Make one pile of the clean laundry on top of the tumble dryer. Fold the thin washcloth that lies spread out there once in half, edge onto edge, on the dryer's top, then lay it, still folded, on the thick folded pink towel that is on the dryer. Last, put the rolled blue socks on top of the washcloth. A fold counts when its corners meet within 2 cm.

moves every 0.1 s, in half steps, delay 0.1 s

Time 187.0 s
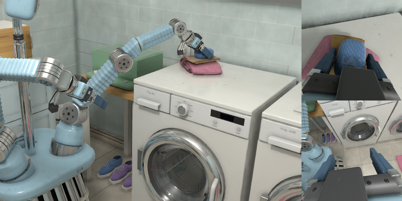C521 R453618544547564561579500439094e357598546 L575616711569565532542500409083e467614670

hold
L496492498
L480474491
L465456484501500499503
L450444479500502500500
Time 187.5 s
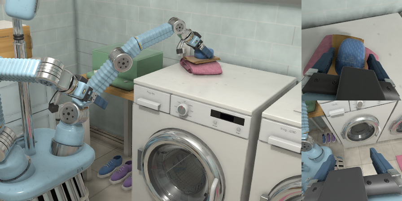C521 R453618544547564561579500439094e357598546 L573613710569565532542500409093e466614670

L440446474499504501497
L424464470498510504500
L409490462496516507497
L408520461496520510500
L419546458497520511497
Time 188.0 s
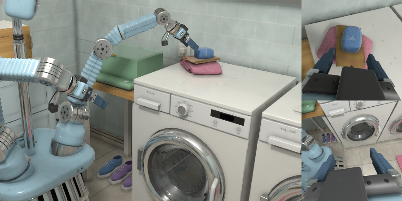C521 R453618544547564561579500439094e357598546 L551606701570568523531500405087e438600679

L442562459497516508500
L458568465498512504497
L479566475499508501500e468514544
L496560490499506501497
L506554497
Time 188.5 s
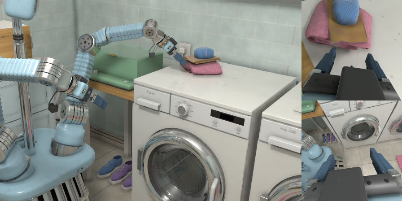C521 R453618544547564561579500439094e358599546 L543622693569570515522500402078e426603695

L506544500499502501497
L503524500500502500500
L499504499500502500497
L497496500500500500500
hold
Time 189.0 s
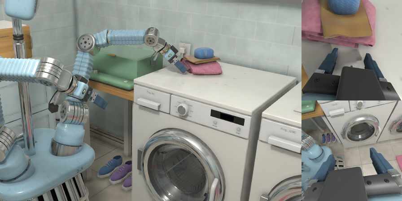C521 R453618544547564561579500439094e357599546 L544631693569571514520500402072e425603696

hold
L504496502
L514496503
L518496505
L517496506
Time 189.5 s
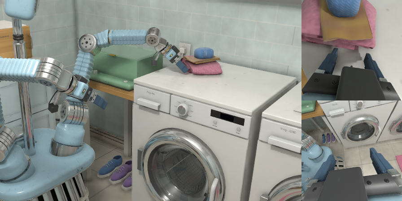C521 R453618544547564561579500439094e357599546 L547631694569571514520500402072e428602693

L517496509
L517496512
L519496515
L524496516501498499500
L528496518
